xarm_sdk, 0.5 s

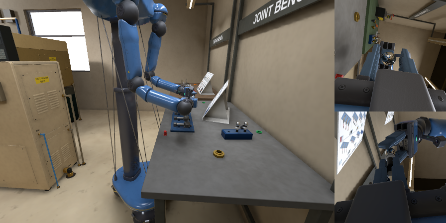R 404 -42 190, -1 100 -1, -100 -1 0, 11. L 407 15 191, 57 -82 0, 0 0 100, 38. Base. Camera 568 -1009 424, -31 90 -31, 95 33 0
right.set_servo_cartesian([403.8, -41.6, 190.1, -168.4, 89.2, -77.8])
right.set_gripper_position(102)
left.set_servo_cartesian([407.1, 15.4, 191.5, 89.9, 0.2, 34.8])
left.set_gripper_position(342)
base.move(0.0, 0.0, 0.0)

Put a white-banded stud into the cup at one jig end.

right.set_servo_cartesian([398.1, -65.0, 177.0, -174.7, 74.5, -75.6])
right.set_gripper_position(4)
left.set_servo_cartesian([386.3, 48.3, 202.3, 99.9, -8.7, 23.0])
